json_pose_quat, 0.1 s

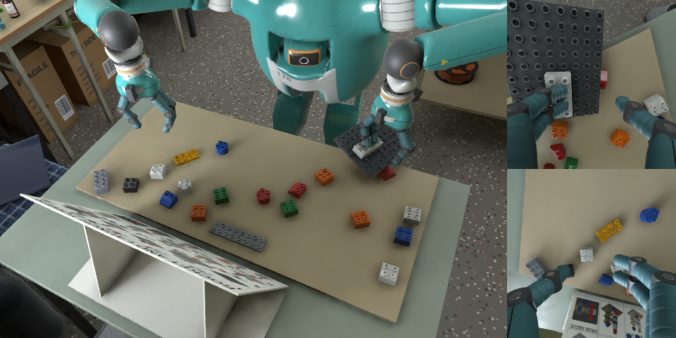R 508 -234 158, 0 0 -100, -27 96 0, 54, tips 0 -36 146, 12 35 146, -12 35 146. L 363 272 92, 0 0 -100, 54 84 0, 59, tips 0 39 146, 12 -38 147, -12 -37 147. Base. Camera 1056 305 784, -59 -31 -75, -38 92 -8
{"right": {"position": [0.508, -0.234, 0.158], "rotation": [0.001, 0.137, -0.991, 0.001], "gripper": 0.054, "thumb": [0.000, -0.036, 0.146], "index": [0.012, 0.035, 0.146], "middle": [-0.012, 0.035, 0.146]}, "left": {"position": [0.363, 0.272, 0.092], "rotation": [0.000, -0.283, -0.959, 0.001], "gripper": 0.059, "thumb": [0.000, 0.039, 0.146], "index": [0.012, -0.038, 0.147], "middle": [-0.012, -0.037, 0.147]}, "base": [0.000, 0.000, 0.000]}

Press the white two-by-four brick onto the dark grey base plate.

{"right": {"position": [0.509, -0.234, 0.158]}, "left": {"position": [0.361, 0.283, 0.092], "rotation": [0.000, -0.328, -0.945, 0.001], "thumb": [0.000, 0.039, 0.145], "index": [0.012, -0.038, 0.146], "middle": [-0.012, -0.038, 0.147]}}
